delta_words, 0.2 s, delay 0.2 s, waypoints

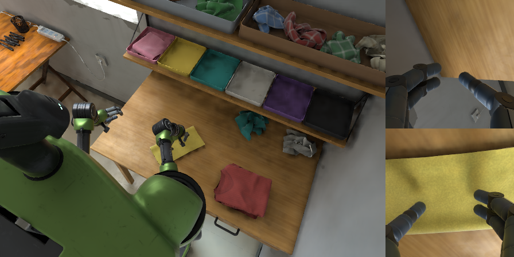R -67 1215 613, 0 100 0, -86 0 -51, 68, tips 0 -43 145, 12 42 147, -12 41 146. L -368 1045 685, 52 64 57, -66 72 -21, 25, tips 0 21 145, 12 -20 146, -12 -20 146. Base. Camera 2017, 1 86 50, 100 -1 0

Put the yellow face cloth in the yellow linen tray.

R left 1 down 4 near 1 tipaway 1 open 1t500500500i500500500m500500500 L right 0 tipaway 0 open 1t500501500i500501500m500500500 B500500500
